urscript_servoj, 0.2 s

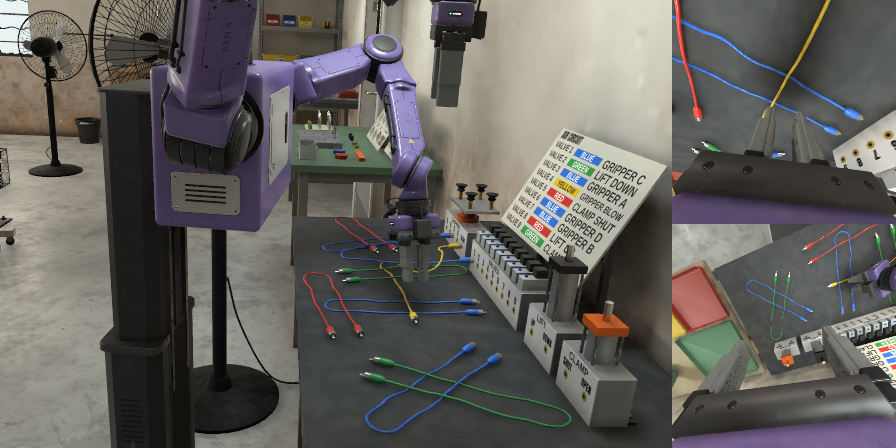R joints 170 32 42 105 5 -109 78, 391 -163 459, 0 0 -100, 0 100 0, 94. L joints 116 39 40 126 -87 -43 30, 397 112 71, 11 -24 -96, 90 43 0, 24. Torso joints 830. Base. Camera 305 -1079 541, -6 95 -30, 100 8 5
servoj([2.9633, 0.5575, 0.7358, 1.8345, 0.0787, -1.8988, 1.3657]) # right
rq_move(0) # right
servoj([2.0193, 0.6875, 0.6994, 2.2029, -1.5241, -0.7563, 0.5201]) # left
rq_move(189) # left
set_torso([0.830])
set_base([0.000, 0.000, 0.0000])

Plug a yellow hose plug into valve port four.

servoj([2.9623, 0.5586, 0.7358, 1.8367, 0.0763, -1.8957, 1.3651]) # right
servoj([1.9282, 0.5749, 0.7734, 2.1182, -1.4707, -0.7431, 0.3715]) # left
set_torso([0.831])
set_base([0.000, 0.000, 0.0001])
